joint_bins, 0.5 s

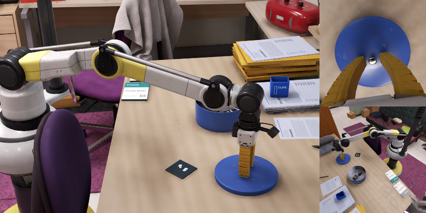R joints -20 78 102 0 90 0, 786 275 23, 0 0 -100, 34 -94 0, 37. Torso joints 5. Camera 1458 -886 1007, -58 65 -49, 76 65 -3

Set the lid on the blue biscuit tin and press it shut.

128 127 129 128 128 128 0 128
